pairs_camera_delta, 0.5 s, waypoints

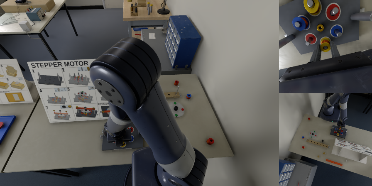R -95 264 682, 1 61 79, 100 -6 3, 30. Base. Head -3 53. Camera 758, 0 -60 -80

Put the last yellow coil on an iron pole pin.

position x=+0 y=+6 z=+9 rotation rx=+0.0 ry=-0.1 rz=+0.1 grip=-10 | base forward=+0 left=+0 turn_left=+0.0 | head pan=+0.1 tilt=+0.0
